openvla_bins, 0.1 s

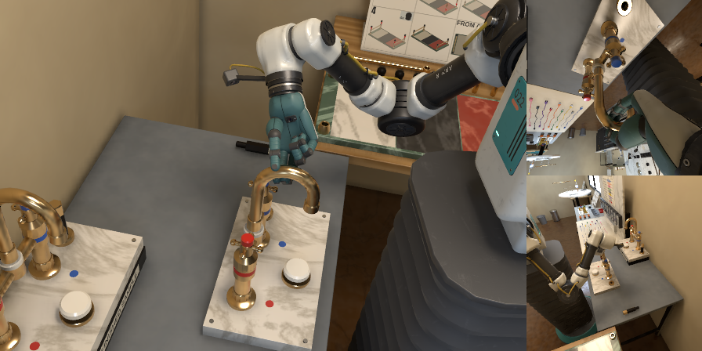R 25 -7 942, -15 75 -65, 35 65 67, 15, tips 13 31 124, 21 61 125, 7 62 125, -10 43 56, -22 42 51. Base. Camera 938, 8 -72 -69

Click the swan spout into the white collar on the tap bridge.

128 129 129 128 128 128 2 129 128 128 128 128 128 128 128 128 128 128 128 128 128 128 128 128 128
